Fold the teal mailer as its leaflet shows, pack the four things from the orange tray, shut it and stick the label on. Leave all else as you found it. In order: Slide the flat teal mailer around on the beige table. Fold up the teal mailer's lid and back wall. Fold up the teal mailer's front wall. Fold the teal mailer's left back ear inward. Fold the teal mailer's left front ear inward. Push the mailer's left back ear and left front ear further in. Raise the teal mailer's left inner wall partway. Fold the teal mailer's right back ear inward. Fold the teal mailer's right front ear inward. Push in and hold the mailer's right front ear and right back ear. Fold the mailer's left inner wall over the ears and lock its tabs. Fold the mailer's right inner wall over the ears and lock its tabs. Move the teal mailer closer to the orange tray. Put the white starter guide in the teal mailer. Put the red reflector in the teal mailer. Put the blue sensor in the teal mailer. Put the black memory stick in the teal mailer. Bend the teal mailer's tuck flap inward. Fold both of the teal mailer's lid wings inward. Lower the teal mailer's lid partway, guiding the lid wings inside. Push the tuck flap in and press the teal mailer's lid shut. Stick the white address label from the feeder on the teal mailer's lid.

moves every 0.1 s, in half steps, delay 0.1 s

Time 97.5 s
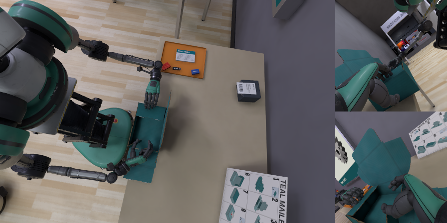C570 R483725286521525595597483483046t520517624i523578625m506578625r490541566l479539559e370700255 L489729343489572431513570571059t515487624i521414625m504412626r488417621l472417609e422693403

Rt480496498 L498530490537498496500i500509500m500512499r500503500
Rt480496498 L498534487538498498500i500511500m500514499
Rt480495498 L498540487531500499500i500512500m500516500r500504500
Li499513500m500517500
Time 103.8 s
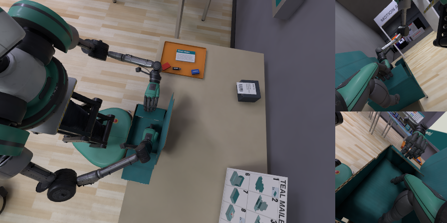C570 R489741295501600502521498598096t515488623i523603625m508605625r490541566l479539559e411685238 L489723337490582444515557581051t515487624i521420625m504420626r488419621l472417609e422693404

hold
R499520499
Rm497503501
hold
Rt500501500
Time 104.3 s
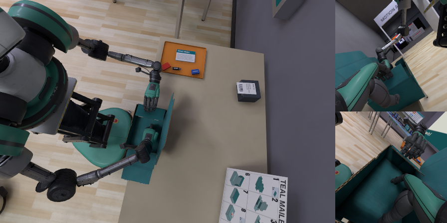C570 R489741295501600502521498598096t515487622i523603625m507605625r490541566l479539559e411685238 L489723337490582444515557581052t515487624i521420625m505420625r488419621l472417609e422693404

Rm497504501
Lm499500500
Rt500502500m496504501
Rm496504501 Lm499500501
Rt501504500m496505501
Rt501505501
L504504499499500501500
Rm496504501 L503512494496504501500
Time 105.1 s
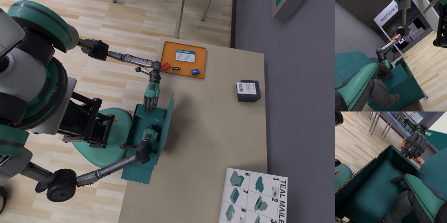C570 R489741295501600502520498598096t515488622i523603625m507606625r490541566l479539559e411685238 L489723337490582443515557580052t515487624i521420625m504420625r488419621l472417609e422693404

L504522493489506503500m500499500
Rm496504501 L504532499480504506500
Rt501504501 L504536504477500506500
L504538504
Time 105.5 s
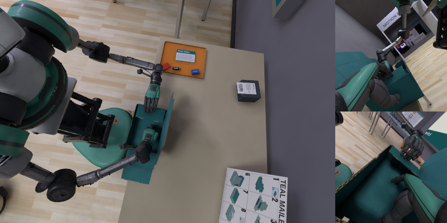C570 R489741295501600502520498598096t515488622i523604625m506608625r490541566l479539559e411685238 L489727336486574434516567573054t515487624i521419625m504417625r488419621l472417609e424693400

L503534500501500501500m501502500
Rm497502501 L503526494517500497500m501503500
Rm497501501 L501520490528500494500
L501514490531500494500i501503501m500503500
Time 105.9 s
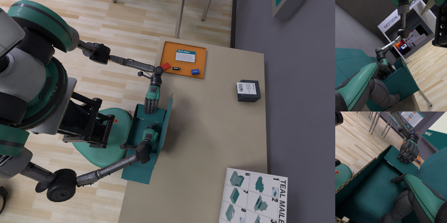C570 R489741295501600502520498598096t515488622i523604625m506608626r490541566l479539559e411685238 L489732335488579440517561577054t515487624i521418625m505418625r488419621l472417609e424693400

Rm498500501 L501510493527500495500
Lm500503500
Rm498499501 Li500503500
hold
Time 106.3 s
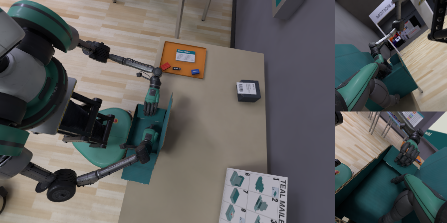C570 R489741295501600502521498598096t515488622i523604625m506608625r490541566l479539559e411685238 L489733335490585449518552583052t515487624i522419626m504420625r488419621l472417609e424693402

Lm499502500
Rm498498501
hold
Rm499498501
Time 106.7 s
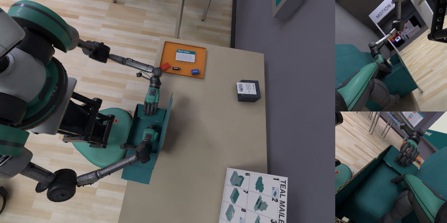C570 R489741295501600502521498598096t515488622i523604625m506608625r490541566l479539559e411685238 L489733335490585449518552583052t515487624i521420626m504420625r488419621l472417609e424693402

Rm499497501
Li499502499
Rt500504501
Rm499496501 Lt500499500r500501500l500501500
L503502500510500498500t500493500i500501500m500501500r500507500l500507500
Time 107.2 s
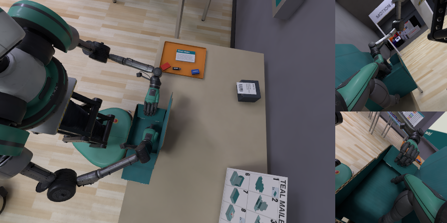C570 R489741295501600502521498598096t516488622i523604625m506608625r490541566l479539559e411685238 L488733335490585449518552584052t515487624i521420625m504420625r488419621l472417609e424693402

Rm499496502 L501502496524500495500t500497500l500506500
L501504496534500494500t500488499i500507500m500504499
Rm499496502 L501508496538498492500t502476494i500514498m501508498
L503510497538498492500t503463487i500521496m501511497r500505499
